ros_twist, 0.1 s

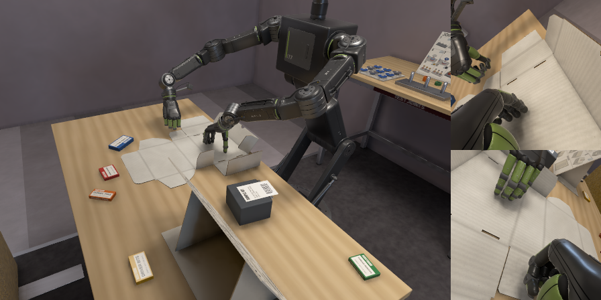R 578 -223 19, 0 -4 -100, 21 98 -4, 6, tips 16 16 107, 20 31 83, 6 43 74, -10 40 66, -22 39 59. L 474 -8 22, -1 0 -100, -16 99 0, 79, tips 15 0 124, 21 -94 126, 4 -94 125, -12 -95 122, -27 -92 108. Base. Camera 1045 998 729, -44 -72 -53, -87 50 3

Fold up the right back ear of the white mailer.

right_twist: {linear: {x: -0.001, y: -0.007, z: -0.077}, angular: {x: 0.00, y: 0.00, z: 0.00}}
right_gripper: {position: 0.006}
right_thumb: {thumb_x: 0.000, thumb_y: 0.000, thumb_z: 0.000}
right_index: {index_x: 0.000, index_y: 0.000, index_z: 0.000}
right_middle: {middle_x: 0.000, middle_y: 0.000, middle_z: 0.000}
right_ring: {ring_x: 0.000, ring_y: 0.000, ring_z: 0.000}
right_little: {little_x: 0.000, little_y: 0.000, little_z: 0.000}
left_twist: {linear: {x: 0.001, y: -0.004, z: -0.062}, angular: {x: 0.00, y: 0.00, z: 0.00}}
left_gripper: {position: 0.080}
left_thumb: {thumb_x: 0.000, thumb_y: 0.000, thumb_z: 0.000}
left_index: {index_x: 0.000, index_y: 0.000, index_z: 0.000}
left_middle: {middle_x: 0.000, middle_y: 0.000, middle_z: 0.000}
left_ring: {ring_x: 0.000, ring_y: 0.000, ring_z: 0.000}
left_little: {little_x: 0.000, little_y: 0.000, little_z: 0.000}
cmd_vel: {linear: {x: 0.000, y: 0.000}, angular: {z: 0.00}}
